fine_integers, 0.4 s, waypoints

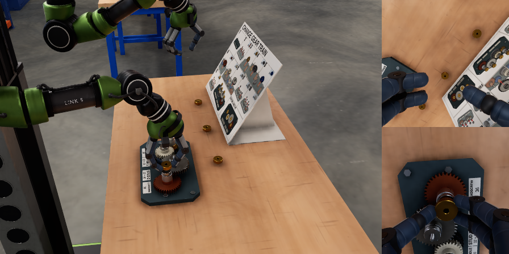R 333 -159 90, -3 -2 -100, -100 -5 3, 19, tips 0 -19 145, 12 18 146, -12 16 146. L 418 202 252, 0 0 -100, 85 52 0, 38, tips 0 28 130, 12 -27 130, -12 -27 131. Base. Camera 327 -951 698, 8 84 -53, 99 -10 -2
33350,-15937,8978,22535,-21424,-135,1869,0,-1867,14501,1151,1830,14643,-1152,1595,14594,41842,20218,25154,15394,27381,-8,3758,0,2787,12966,1152,-2671,13039,-1152,-2691,13080,0,0,0

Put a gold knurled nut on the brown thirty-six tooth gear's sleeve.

33306,-15863,8723,22536,-21423,-132,383,0,-818,14164,1151,670,14247,-1151,776,14304,41827,20217,25158,15397,27389,-16,3727,0,2756,12989,1151,-2681,13030,-1152,-2686,13061,-3,1,0
